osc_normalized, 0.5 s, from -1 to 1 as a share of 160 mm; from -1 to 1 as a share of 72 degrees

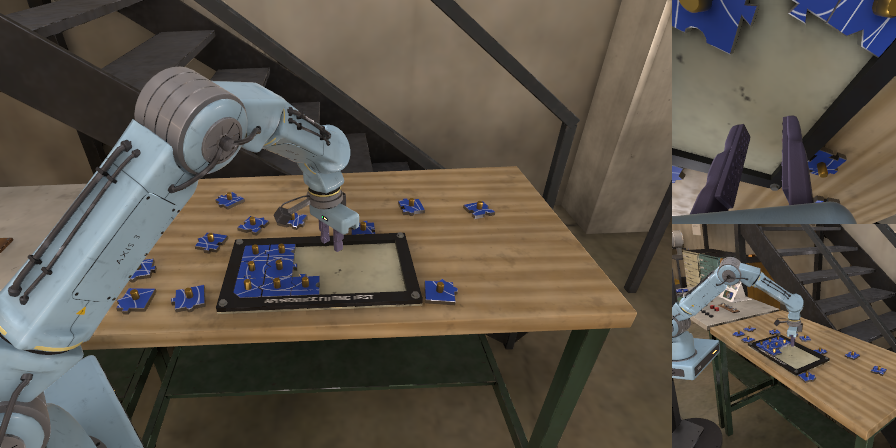R 638 91 68, 0 0 -100, 0 100 0, 30. Base. Camera 178 -485 594, 54 63 -56, 75 -66 -3

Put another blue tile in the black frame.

[0.584, 0.178, -0.050, 0.003, -0.004, 0.457, 0.17, 0.000, 0.000, 0.000]
